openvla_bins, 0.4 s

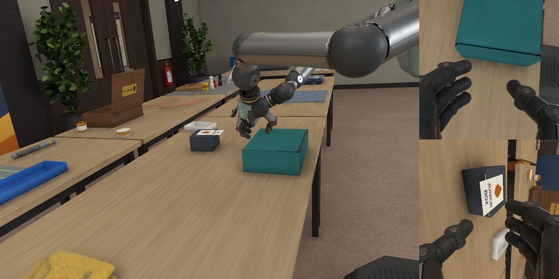R 130 -92 1413, -79 46 40, -54 -83 -11, 39, tips 0 -29 145, 23 28 147, 0 27 146, -23 27 147. L 157 -32 1023, 25 60 76, 95 0 -32, 43, tips 0 31 145, 23 -30 147, 0 -30 147, -23 -30 146. Base. Camera 480, -9 -95 -30

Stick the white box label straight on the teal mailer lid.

96 151 148 132 127 137 79 128 128 128 128 128 128 128 128 128 128 128 128 128 128 128 128 128 128 88 128 128 128 128 128 128 128 128 128 128 128 128 128 128 128
